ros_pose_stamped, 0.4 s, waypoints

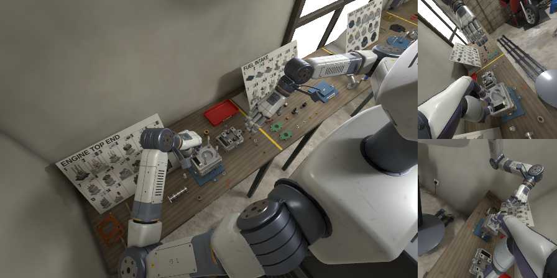R 357 -117 301, 0 0 -100, -2 100 0, 96, tips 14 -28 114, 21 121 115, 4 122 115, -13 123 112, -28 118 91. L 424 180 264, 0 0 -100, -12 99 0, 0, tips 15 -36 124, 16 -58 126, 7 -44 68, -10 -41 60, -21 -41 54. Base. Camera 88 344 950, 44 -31 -84, -58 -82 0
right_pose: {position: {x: 0.3573, y: -0.1171, z: 0.3008}, orientation: {x: -0.009, y: 1.000, z: -0.001, w: 0.000}}
right_gripper: {position: 0.0960}
right_thumb: {thumb_x: 0.0143, thumb_y: -0.0276, thumb_z: 0.1138}
right_index: {index_x: 0.0214, index_y: 0.1209, index_z: 0.1145}
right_middle: {middle_x: 0.0044, middle_y: 0.1218, middle_z: 0.1152}
right_ring: {ring_x: -0.0129, ring_y: 0.1225, ring_z: 0.1121}
right_little: {little_x: -0.0284, little_y: 0.1182, little_z: 0.0913}
left_pose: {position: {x: 0.4245, y: 0.1799, z: 0.2642}, orientation: {x: 0.061, y: -0.998, z: -0.002, w: 0.001}}
left_gripper: {position: 0.0000}
left_thumb: {thumb_x: 0.0151, thumb_y: -0.0364, thumb_z: 0.1245}
left_index: {index_x: 0.0157, index_y: -0.0583, index_z: 0.1258}
left_middle: {middle_x: 0.0067, middle_y: -0.0438, middle_z: 0.0676}
left_ring: {ring_x: -0.0096, ring_y: -0.0410, ring_z: 0.0601}
left_little: {little_x: -0.0210, little_y: -0.0407, little_z: 0.0540}
base: {forward: 0.0000, left: 0.0000, turn_left: 0.000}

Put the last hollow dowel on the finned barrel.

right_pose: {position: {x: 0.3569, y: -0.1169, z: 0.3009}, orientation: {x: -0.009, y: 1.000, z: -0.001, w: 0.001}}
right_thumb: {thumb_x: 0.0147, thumb_y: -0.0277, thumb_z: 0.1137}
right_index: {index_x: 0.0215, index_y: 0.1207, index_z: 0.1138}
right_middle: {middle_x: 0.0044, middle_y: 0.1217, middle_z: 0.1152}
right_ring: {ring_x: -0.0130, ring_y: 0.1225, ring_z: 0.1121}
right_little: {little_x: -0.0290, little_y: 0.1183, little_z: 0.0914}
left_pose: {position: {x: 0.4204, y: 0.1379, z: 0.2529}, orientation: {x: 0.021, y: -1.000, z: 0.003, w: -0.001}}
left_thumb: {thumb_x: 0.0154, thumb_y: -0.0426, thumb_z: 0.1226}
left_index: {index_x: 0.0163, index_y: -0.0521, index_z: 0.1238}
left_middle: {middle_x: 0.0067, middle_y: -0.0439, middle_z: 0.0677}
left_ring: {ring_x: -0.0096, ring_y: -0.0410, ring_z: 0.0602}
left_little: {little_x: -0.0208, little_y: -0.0407, little_z: 0.0541}
base: {forward: 0.0000, left: -0.0002, turn_left: 0.000}
